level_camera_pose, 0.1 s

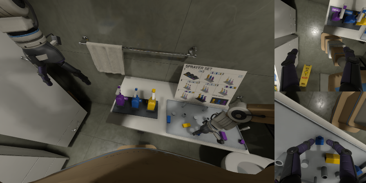R 413 664 155, -1 100 0, -97 -1 -26, 33, tips 0 -25 146, 0 25 147. L -268 261 243, 0 100 0, 100 0 3, 126, tips 0 75 146, 0 -74 147. Base. Camera 687, 0 79 61, 100 0 0
R603666289499600500403499474033t500500500i500500500 L433565311500600500600500503126t500500500i500500500 B500500500

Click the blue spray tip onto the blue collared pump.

R603666289499600500403499474026t500506500i500495500
